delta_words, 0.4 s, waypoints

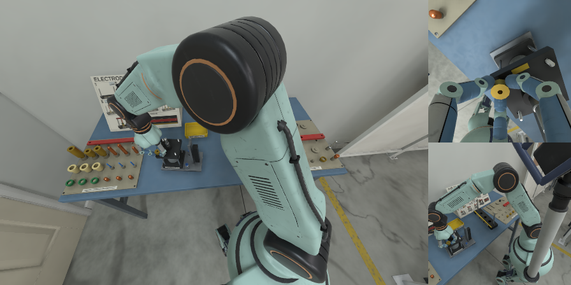R -240 511 319, 0 100 -1, 88 1 48, 19, tips 0 -16 146, 16 8 146, -16 10 147. Base. Head -24 54. Camera 1520, 0 81 58, 100 0 0

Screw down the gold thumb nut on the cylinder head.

R up 1 near 1 cw 22 close 15t500515492i479491488m519485487 B500500500
